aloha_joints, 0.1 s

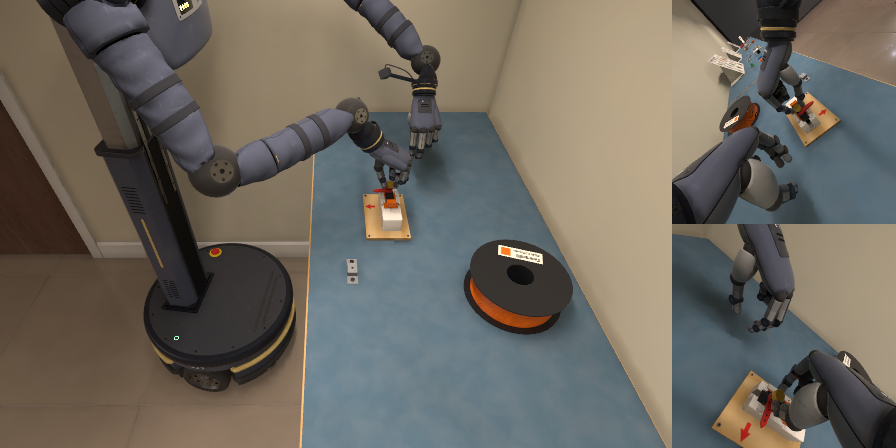R joints 30 14 -50 84 8 -65 40, 565 -40 87, 0 0 -100, 98 17 0, 4, tips 16 33 124, 16 60 125, 7 45 70, -10 41 61, -22 41 56. L joints 75 17 -117 44 -32 45 94, 619 93 102, 0 0 -100, -11 99 0, 26, tips 15 -27 125, 24 -67 126, 7 -68 125, -10 -40 66, -22 -39 59. Torso joints 829. Base. Camera 533 -863 729, -9 72 -69, 99 13 1
[1.306, 0.294, -2.034, 0.771, -0.565, 0.790, 1.647, 0.27, 0.015, -0.027, 0.125, 0.024, -0.067, 0.126, 0.007, -0.068, 0.125, -0.010, -0.040, 0.066, -0.022, -0.039, 0.059, 0.521, 0.240, -0.876, 1.475, 0.136, -1.139, 0.706, 0.04, 0.016, 0.033, 0.124, 0.016, 0.060, 0.125, 0.007, 0.045, 0.070, -0.010, 0.041, 0.061, -0.022, 0.041, 0.056, 0.829, 0.000, 0.000, 0.000]

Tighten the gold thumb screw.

[1.306, 0.295, -2.035, 0.773, -0.566, 0.789, 1.647, 0.27, 0.015, -0.026, 0.125, 0.024, -0.068, 0.125, 0.007, -0.068, 0.125, -0.010, -0.040, 0.066, -0.022, -0.039, 0.059, 0.521, 0.240, -0.876, 1.476, 0.136, -1.140, 0.706, 0.07, 0.018, 0.030, 0.124, 0.015, 0.063, 0.125, 0.007, 0.045, 0.070, -0.010, 0.041, 0.061, -0.021, 0.041, 0.055, 0.829, 0.000, 0.000, 0.000]
